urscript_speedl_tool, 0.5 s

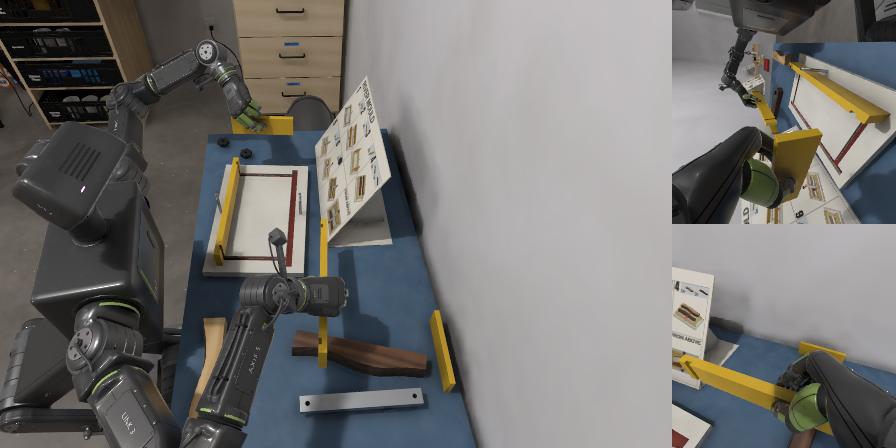R 6 787 475, -2 88 48, 100 0 5, 10, tips 16 32 124, 24 57 125, 5 58 124, -12 57 121, -26 56 109. L -183 757 989, 71 71 1, -1 0 100, 7, tips 15 -33 124, 24 -55 125, 7 -55 125, -10 -43 56, -22 -42 51. Base. Camera 946, 3 77 64, 100 -4 0

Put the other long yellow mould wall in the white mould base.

speedl(in_tool([0.118, -0.122, 0.095, 0.01, -0.06, -0.01]), a=5) # right
rq_move(255) # right
set_thumb([0.000, 0.000, 0.000]) # right
set_index([0.000, 0.000, 0.000]) # right
set_middle([0.000, 0.000, 0.000]) # right
set_ring([0.000, 0.000, 0.000]) # right
set_little([0.000, 0.000, 0.000]) # right
speedl(in_tool([0.001, 0.001, 0.000, 0.00, 0.00, 0.00]), a=5) # left
rq_move(255) # left
set_thumb([0.000, 0.000, 0.000]) # left
set_index([0.000, 0.000, 0.000]) # left
set_middle([0.000, 0.000, 0.000]) # left
set_ring([0.000, 0.000, 0.000]) # left
set_little([0.000, 0.000, 0.000]) # left
set_base([0.000, 0.000, 0.000])
